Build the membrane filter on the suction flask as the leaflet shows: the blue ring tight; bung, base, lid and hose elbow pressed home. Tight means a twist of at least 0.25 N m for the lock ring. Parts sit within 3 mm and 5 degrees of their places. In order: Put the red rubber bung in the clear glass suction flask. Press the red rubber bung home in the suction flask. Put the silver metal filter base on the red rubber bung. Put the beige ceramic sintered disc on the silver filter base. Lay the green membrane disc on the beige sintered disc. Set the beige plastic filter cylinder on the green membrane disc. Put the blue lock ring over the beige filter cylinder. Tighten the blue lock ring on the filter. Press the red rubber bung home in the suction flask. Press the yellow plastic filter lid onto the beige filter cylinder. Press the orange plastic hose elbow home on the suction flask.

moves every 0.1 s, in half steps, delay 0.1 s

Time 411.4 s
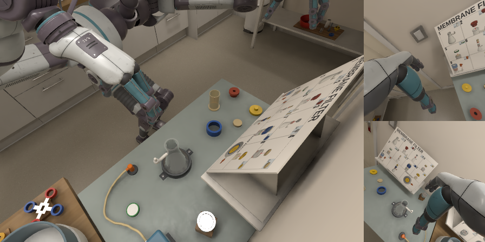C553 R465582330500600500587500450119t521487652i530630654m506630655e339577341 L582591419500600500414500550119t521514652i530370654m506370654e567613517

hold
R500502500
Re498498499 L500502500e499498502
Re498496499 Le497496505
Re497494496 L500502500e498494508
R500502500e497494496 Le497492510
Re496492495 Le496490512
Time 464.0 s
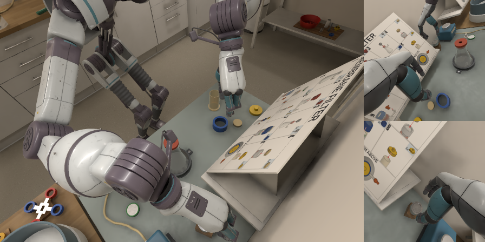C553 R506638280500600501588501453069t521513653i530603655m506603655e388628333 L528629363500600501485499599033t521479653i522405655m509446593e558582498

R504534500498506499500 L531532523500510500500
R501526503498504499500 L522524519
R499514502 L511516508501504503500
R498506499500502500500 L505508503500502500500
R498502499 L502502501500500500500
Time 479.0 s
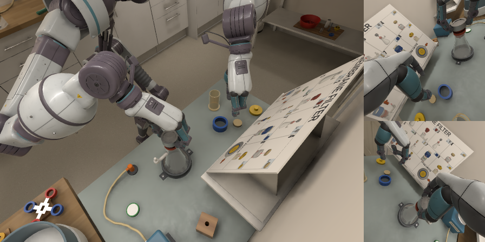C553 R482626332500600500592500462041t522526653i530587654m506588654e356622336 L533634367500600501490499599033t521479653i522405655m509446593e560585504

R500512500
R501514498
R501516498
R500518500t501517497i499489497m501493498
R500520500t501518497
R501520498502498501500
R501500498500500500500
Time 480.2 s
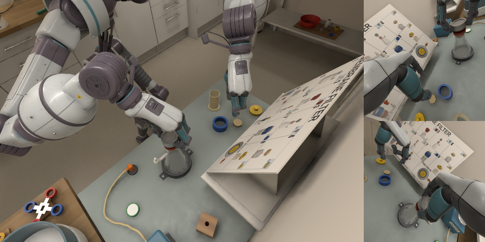C553 R482626332500600500593500462041t522525653i529586654m506588654e355622337 L533634367500600501490499599033t521479653i522405655m509446593e560585504

R500502500
R500500500
R500498500
hold
R499496502
hold
R500494500
hold
R500494500
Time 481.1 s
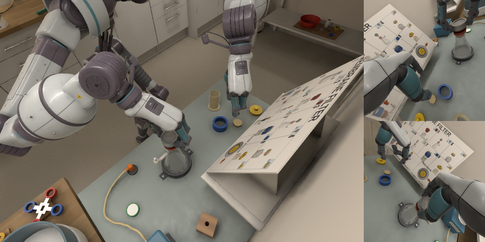C553 R482626332500600500593500462041t522525653i529586654m506588654e355622337 L533634367500600501490499599033t521479653i522405655m509446593e560585504

R500494500
hold
R502494501
hold
hold
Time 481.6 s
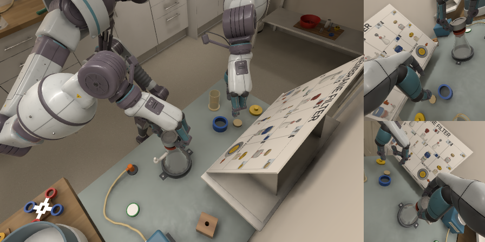C553 R482625332500600500593500462041t522525653i529586654m506588654e356622336 L533634367500600501490499599033t521479653i522405655m509446593e560585504

R499496502
Rt501517497i500490498m501494499
hold
hold
R498498499
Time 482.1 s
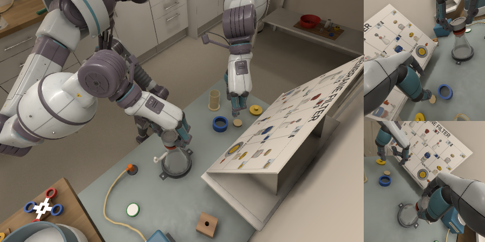C553 R482625333500600500593500462042t522526653i530587654m507589654e356621336 L533634367500600501490499599033t521479653i522405655m509446593e560585504

R498500499
R498502499502500501500t501515497i499491498
R499502502
R499502502m500494498
R501502503
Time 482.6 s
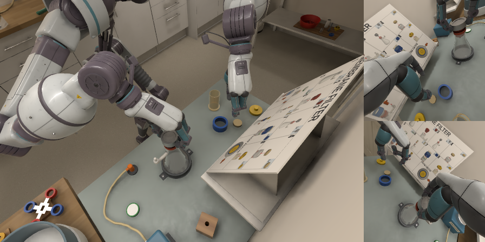C553 R482625332500600501593500462042t522525653i529587654m507588654e356622336 L533634367500600501490499599033t521479653i522405655m509446593e560585504

hold
R500500500
R500502500
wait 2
Rt500508499i500495500m500497500
Rt500501500i501500500m500500501
Rt500499500i500501500m500501500
hold
Ri499501500m500501500
Rt500499500i500502500m500501500
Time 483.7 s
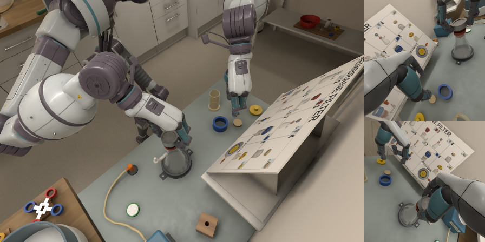C553 R482626333500600501593500462045t521523653i529588654m506590654e356622336 L533634367500600501490499599033t521479653i522405655m509446593e560585504

Rt500496500i500506500m500505500
Rt500492500i500509500m500509500
Rt500492500i500510500m500510500
Rt500495500
hold
hold
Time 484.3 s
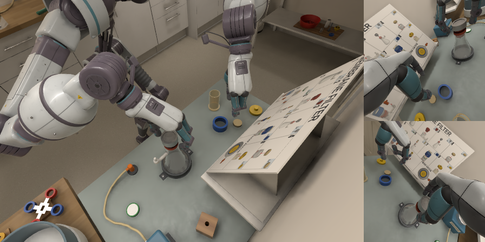C553 R482626333500600501593500462066t521514653i529600654m506601654e356622336 L533634367500600501490499599033t521479653i522405655m509446593e560585504

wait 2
Lt500501500i500498500
Lt500508501i499489501
Lt500520502i499479501
Lt500527500i500472498
Lt501521498i501481498
Lt500515497i501488498
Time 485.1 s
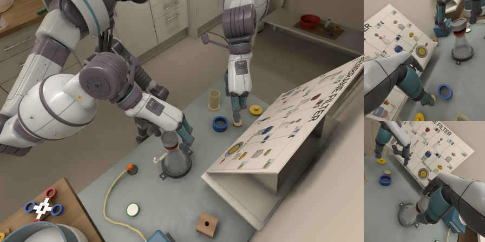C553 R482626333500600501593500462066t521514653i529600654m506601654e356622336 L533634367500600501490499599075t522506654i521375654m509446593e560585504

hold
hold
Li500498499
hold
R500496500 L502502501500502500500t500497501i499503501
R501488498 L504506502500506500500t500493501i499505500
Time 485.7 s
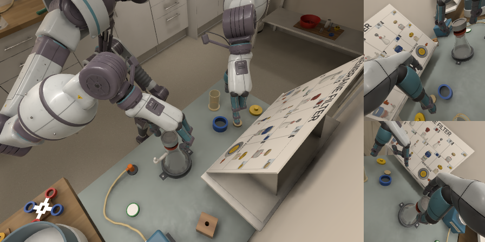C553 R482626333500600501593500462066t521514653i529600654m506601654e356622336 L533634367500600501490499600082t521513652i522376654m509446593e560585504

R501474498 L506510506500510500500t500491501i500508500
R500460500 L508514507500516500500t500490501i500509500
R494454490 L512518507500522500500t500490500i500509500
R488456471 L514522508499526502500t500489500i500510500
R480470453500498500500 L518524510497526501500t500490500i500510497
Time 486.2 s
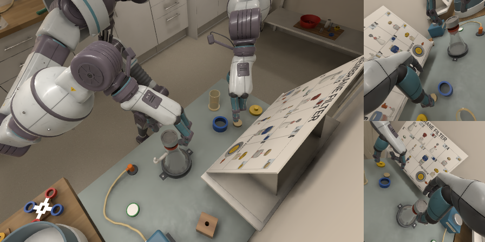C553 R482618331500600500593500462066t521514653i529600654m506601654e358619335 L535637369500600501503499600061t522498654i521389655m509446593e560588505

R475486441500494500500 L515526510498526499500t500491499i501510491
R471500436500492500500 L515526510500528500500t500491494i502510486
R472504435500492500500 L513524509500528500500t502490486i503509484e498520504
R471504436500492500500e482506508 L513524509499528502500t502490483i501504492
R473504440500492500500 L513528509499526502500t501495489i501502495
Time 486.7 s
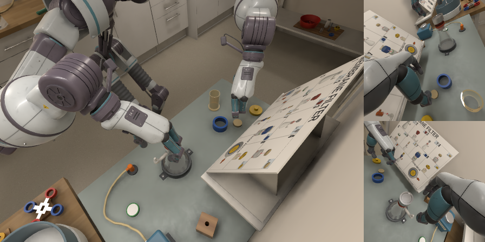C553 R475615315500600501595500468066t521514653i529600654m506601654e351616336 L539644371500600500529500596033t524480640i524407637m509446593e560595508

R475506441500492500500 L512530507500526500500t500496494i500499500
R474504438500490500500 L512528504500528500500t500497500i500502499m500500499
R472508437500490500500 L510528503500522500500t500500499i500501500m500499500
R473514440499492502500 L508530502502512501500t500500501
R476522444499492502500 L506530501t501496497i501505498m500500498e497510496
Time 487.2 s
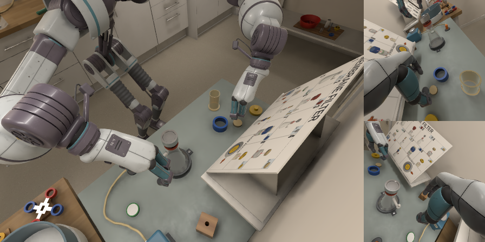C553 R468617300500600501597500476066t521514653i529600654m506601654e350617337 L542651373500600500547500588029t524476635i524409636m509445593e559602506

R477532449499492502500 L504528500t500499498i500500499m500501500
R477542451500492500500 L504528502t500500498m500500501
R477544454498492499500 L502528501
R477542458498492499500 L502528501i500499501
R481536464500492500500 L504526500
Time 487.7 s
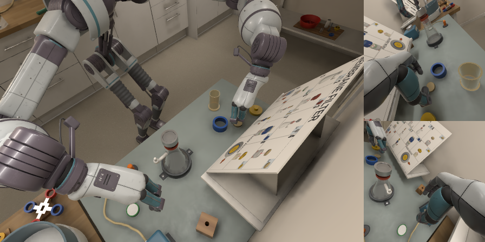C553 R462627288500600501599500483066t521514653i529600654m506601654e349621339 L543658373500600500547500588028t524475633i525409635m509445593e558606506

R484530471499494502500 L504520502
R487522477499496502500 L502514501
R491514486
R497506494 L498504499
hold
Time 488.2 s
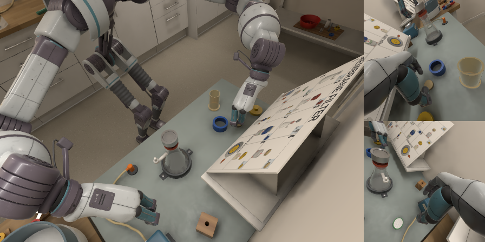C553 R460632283500600501599500486066t521514653i529600654m506601654e349623339 L543661373500600500547500588028t524475633i525408635m509445593e558607506

hold
hold
hold
L502504501
L502508501
L503510499
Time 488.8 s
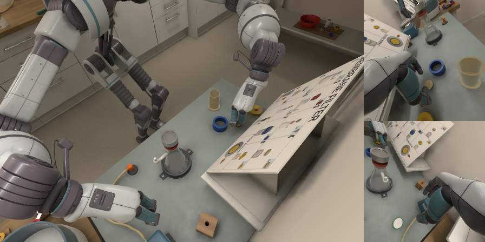C553 R460632283500600501599501486066t521514653i529600654m506601654e349623339 L543662373500600500547500588028t524475633i525408635m509445593e558608506

L501510498e500500500
L499512497
L500512500
L500512500
L502510501
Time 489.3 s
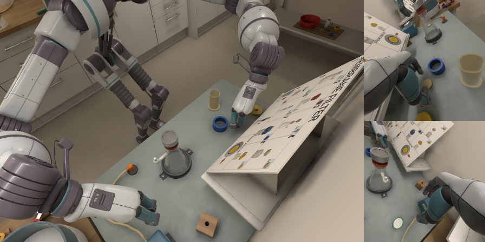C553 R460632283500600501599501486066t521514653i529600654m506601654e349623339 L543665373500600500547500588028t524475633i525408635m509445593e557608506

L501510498
L501508498
L499510497
L500510500
L500512500
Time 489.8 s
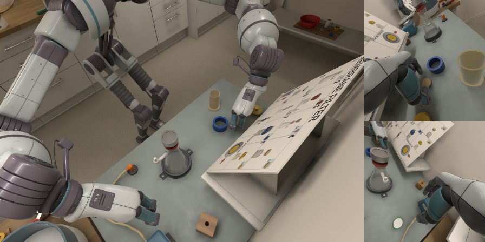C553 R460632283500600501599501486066t521514653i529600654m506601654e349623339 L543668372500600500547500588028t524475633i525408635m509445593e557610506

L502510501
L499510502
L497510501
L497510501
L500510500
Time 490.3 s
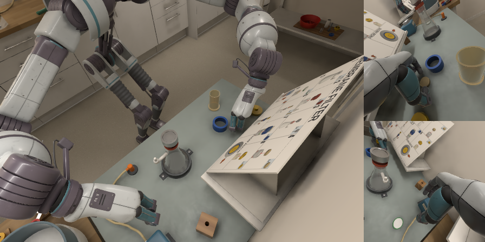C553 R460632283500600501599501486066t521514653i529600654m506601654e349623339 L543670372500600500547500588028t524475633i525408635m509445593e557612506

L502510501
L502510501
L500508500
L500508500
L499510502e501498503
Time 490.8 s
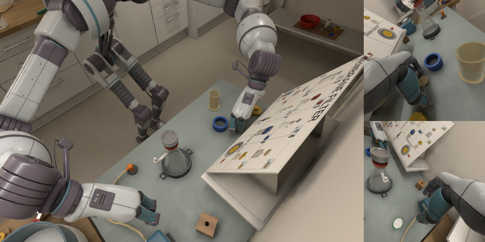C553 R460632283500600501599501486066t521514653i529600654m506601654e349623339 L543672373500600500547500588028t524475633i525408635m509445593e556613506

L499510502
L500500500
hold
hold
L500500500
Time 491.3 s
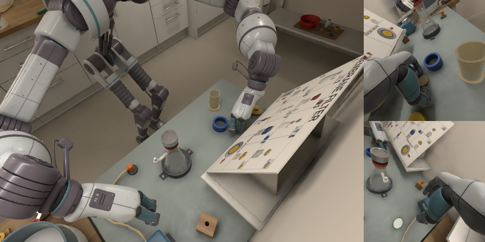C553 R460632283500600501599501486066t521514653i529600654m506601654e349623339 L543672373500600500547500588028t524475633i525409635m509445593e556612506

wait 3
L500502500
hold
L500504500i499500500
hold
hold
L502502501
hold
Li499499500
hold
hold
Lt500498500i500502500
Lt500495500i500504500
Li500504500
Lt500496500i500504500
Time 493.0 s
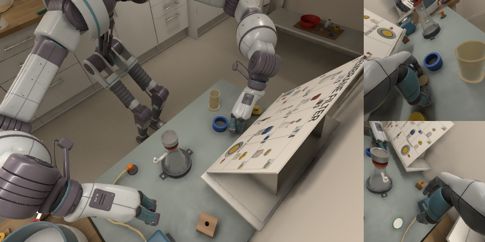C553 R460632283500600501599501486066t521514653i529600654m506601654e349623339 L543673373500600500547500588025t524473633i525410635m509445593e556613506

Li500504501
Lt500498500i500504501
Lt500498500i500504500
Lt500502500i500501500
Lt500500499i500502499m500500498
Lt500498499m500501496
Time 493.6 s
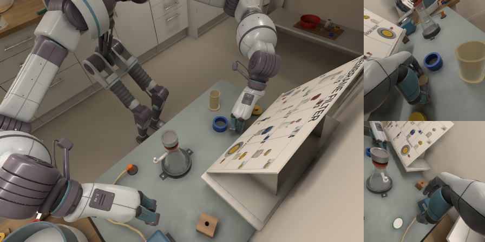C553 R460632283500600501599501486066t521514653i529600654m506601654e349623339 L543673373500600500547500588019t524470633i525416635m509445593e556612506

L500502500t501496499i501503499
L500502500m500500496
Li500503500m500500496
Lm500500496
Lm500500496
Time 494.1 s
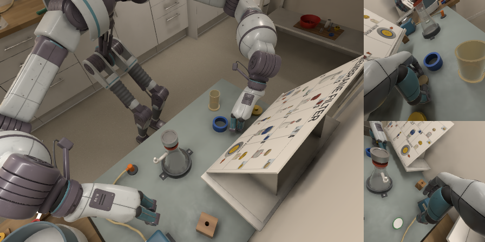C553 R460632283500600501599501486066t521514653i529600654m506601654e349623339 L543673373500600500547500588017t525468633i526416635m509446586e556613506

L500504500m500500496
hold
Lm500499498
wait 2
L500498500
L500496500
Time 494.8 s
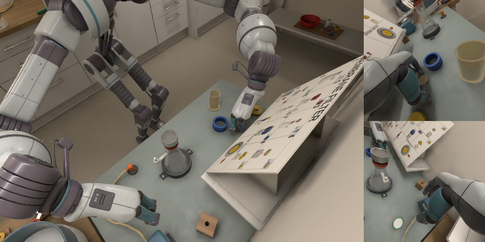C553 R460632283500600501599501486066t521514653i529600654m506601654e349623339 L543673373500600500547500588017t525468633i526416635m509445581e556613506

L501492498
L501490498t499499500
Lt499500500i500502499m500500502
Lm500501503
hold
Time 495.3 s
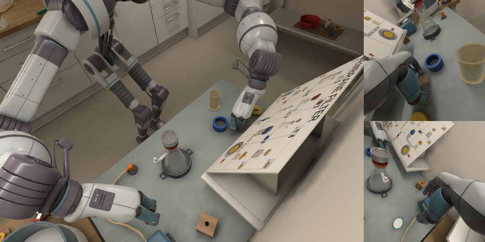C553 R460632283500600501599501486066t521514653i529600654m506601654e349623339 L543671372500600500547500588018t524468633i525416635m509445582e557612506

Lm500500502
hold
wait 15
L499492502
L497482501
L497468501
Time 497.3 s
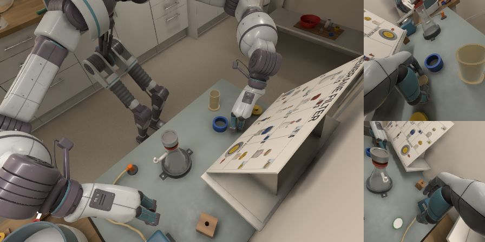C553 R460632283500600501599501486066t521514653i529600654m506601654e349623339 L543670373500600500547500588018t524469633i525416635m509445585e557611506

L498460499
L500450500
L497444501e508468502
L494440499
L488440496
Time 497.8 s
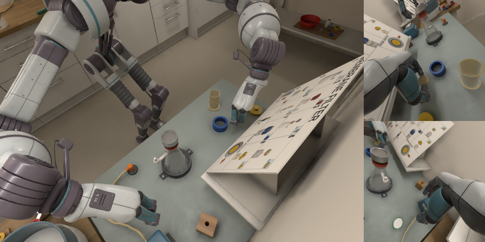C553 R460632283500600501599501486066t521514653i529600654m506601654e349623339 L543659373500600500547500588018t524469633i525416635m509445585e558607506

L482444490
L477448488e500468487
L473450483500494500500
L470454479500486500500
L466460475500480500500
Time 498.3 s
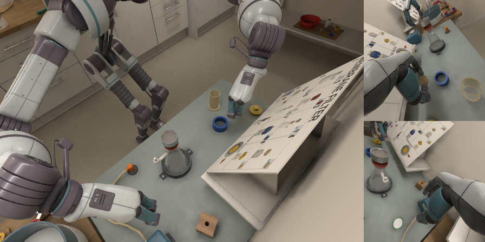C553 R460632283500600501599501486066t521514653i529600654m506601654e349623339 L538645370500600500545500589018t524469633i525416635m509445585e559599504

L462462473500478500500
L458462473500476500500
L456462476498476499500t500499499e498462483
L457464474497478501500t500497499i500504499m500500499
L461464472500478500500
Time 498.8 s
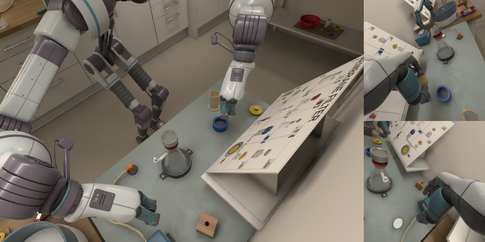C553 R460632283500600501599501486066t521514653i529600654m506601654e349623339 L528636363500600500526500596018t524468633i525416635m509445585e558591499

L461464472500478500500m500500498
L461462472498476499500m500500498e491458470
L457464474498476499500m500500498
L457464474500476500500m500500498
L457470474500478500500
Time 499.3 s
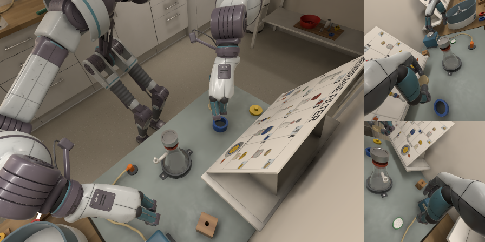C553 R460632283499600501599501486066t521514653i529600654m506601654e349623339 L518627357500600500506500600017t524468633i525417635m509445582e556582492

L457478474500478500500
L455482474498478499500
L453480473498476499500e477468458
L449484472500476500500
L448484470500478500500
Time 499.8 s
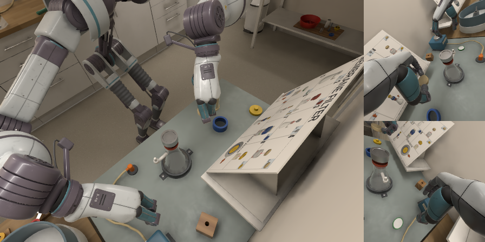C553 R460632283499600501599501486066t521514653i529600654m506601654e349623339 L507621350500600500486500599017t524468633i525417635m509445581e551575482

L445494471500478500500
L445496471499478497500
L445498472501476498500e463480446
L447496471500476500500
L449496468500476500500
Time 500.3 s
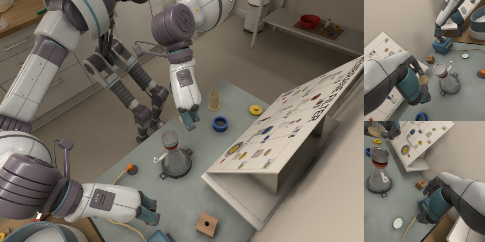C553 R460632283499600501599501486066t521514653i529600654m506601654e349623339 L493620343500600500466500594017t524468633i525417635m509445581e543570470

L452500467498478499500e458486448
L459508466499484497500
L470512468
L480512473500496500500
L488508480t500498499i500502499m500500501
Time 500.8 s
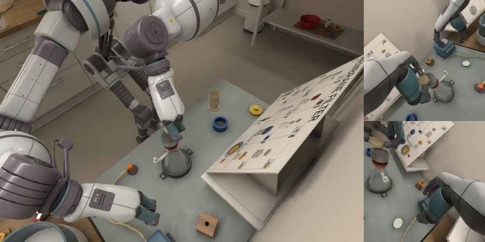C553 R460632283499600501599501486066t521514653i529600654m506601654e349623339 L483621334500600500454500589017t524468633i525417635m509445581e534568457

L494504490m500500503
hold
L500500500m500500502
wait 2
L501502498
L501506498
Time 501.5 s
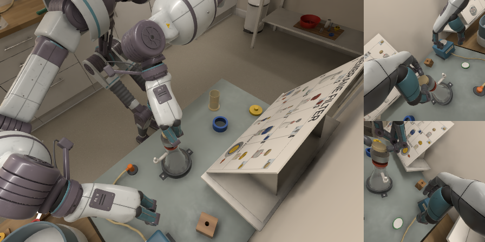C553 R460632283500600501599501486066t521514653i529600654m506601654e349623339 L482622332500600499453500588017t524468633i525416635m509445584e532569455

L500508500
L500510500
L499508497e498498499
L499508497
hold
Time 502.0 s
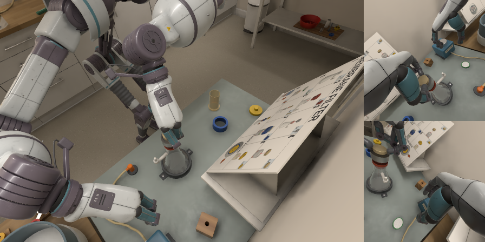C553 R460632283500600501599501486066t521514653i529600654m506601654e349623339 L482624332500600499453501588017t524468633i525416635m509445584e532570454

L500504500
hold
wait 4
L500502500
hold
L500502500
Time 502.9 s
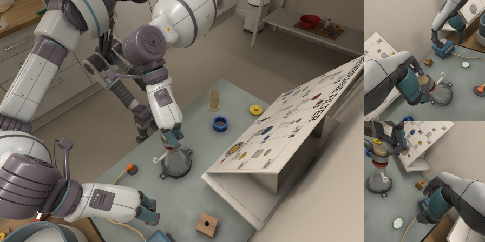C553 R460632283500600501599501486066t521514653i529600654m506601654e349623339 L482624332500600499453501588017t524468633i525416635m509445584e531570454

L500502500
hold
L500502500
L500504500
hold
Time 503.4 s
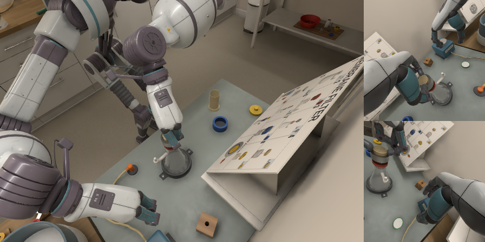C553 R460632283500600501599501486066t521514653i529600654m506601654e349623339 L482625332500600499453501588017t524468633i525416635m509445584e531570454

L500500500
hold
hold
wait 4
L497500501
hold
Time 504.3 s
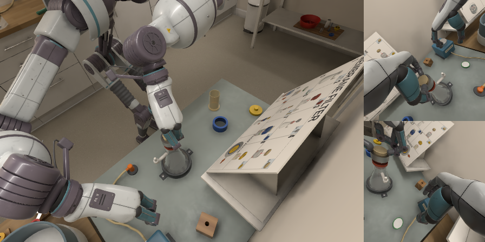C553 R460632283500600501599501486066t521514653i529600654m506601654e349623339 L482625332500600499453501588017t524468633i525416635m509445584e531570454

hold
hold
Lt500499500i500502500
Lt500500501i500501500
Lt500501500i500499500
hold
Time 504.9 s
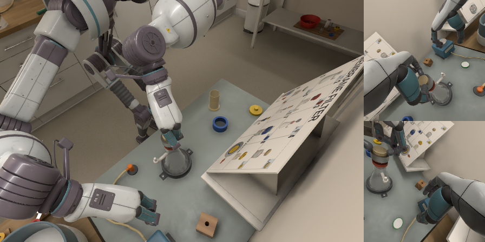C553 R460632283500600501599501486066t521514653i529600654m506601654e349623339 L482625332500600499453501588018t524469634i525416635m509445584e531570454

Lt500501499i500498500
Lt500502500
Lt500504500i499495500
Li499495500
Li499495500
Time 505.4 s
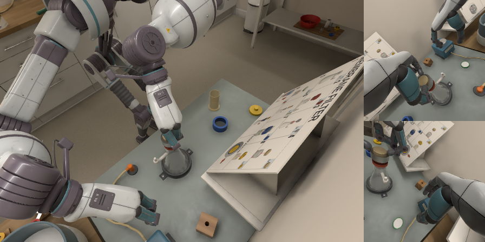C553 R460632283500600501599501486066t521514653i529600654m506601654e349623339 L482625332500600499453501588023t524472633i525412635m509445584e531570454

Li500498500m500500502
Li500501500m500500505
Lm500500506
Lm500500505
Lm500500504
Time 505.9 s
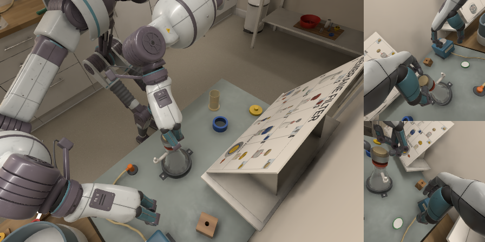C553 R460632283500600501599501486066t521514653i529600654m506601654e349623339 L482625332500600499453501588025t524473633i525410635m509445589e531570454

hold
hold
Ri500502501m500499500
Rt500494501i498509502m500488497
Rt500484501i496515501m501464476
Rt501481500i494522498m502458453
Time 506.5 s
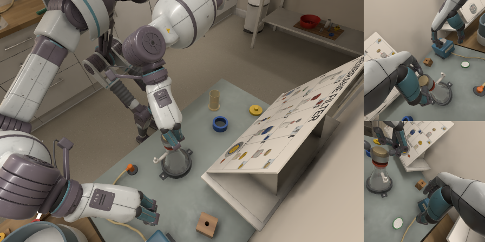C553 R460632283500600501599501486069t521510654i528607656m506592652e349623339 L482625332500600499453501588025t524473633i525410635m509445593e531570454

Rt500481498i494519497m502472449
Rt500487497m502490467
Rt500493498m501498488
Rm500499495
hold
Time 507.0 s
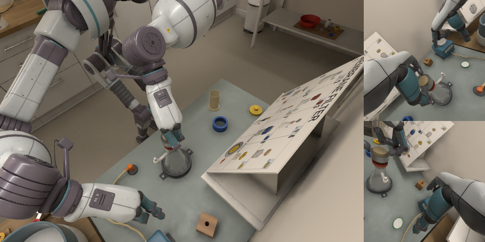C553 R460632283500600501599501486085t521487652i521629653m509554594e349623339 L482625332500600499453501588025t524473633i525410635m509445593e531570454

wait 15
R496504503500502500500t500505502i500494502 L502490501
R494510503500504500500t500510502i500490502 L502480501
R487518507500506500500t500512501i500488501 L505466503
R484522509500506500500t500512500i500489500 L511460506
R482526513500508500500t500510500i500490500 L526466519500502500500
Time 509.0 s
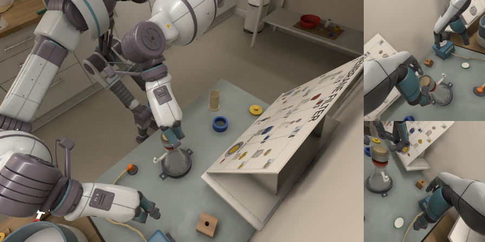C553 R458634283500600501599500483067t522498654i521616655m508554593e346626342 L482620332500600499453501588025t524473633i525410635m509445593e532568455

R481528515500510500500t500510500i500490500 L542480532500506500500e534490541
R480530516500512500500t500509499i500490495 L553492540500512500500
R481530515500512500500t500509495i501490490 L555498541502518501500
R482532513499510502500t501510487i502491485 L551500544502522501500
R481534510499510502500t502511483i501496492 L549502545502524501500e545512563
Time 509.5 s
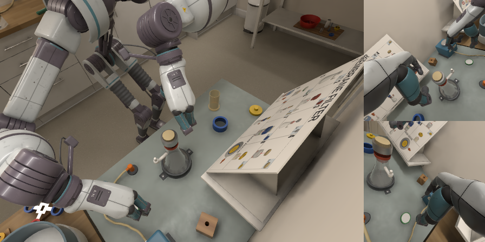C553 R454641287500600501597500475044t522513652i522600649m508554593e342633347 L492616339500600499460501592025t524473633i525410635m509445593e540567465

R483536511500510500500t501505489i501496492 L548504546500524500500
R485536510500512500500t501504492i501498496 L550504543500522500500
R486536509500510500500i501498496 L551510541502522501500
R485536508499510502500t501501497 L552516539502522501500e531520556
R485540506499508502500 L551524541502522501500
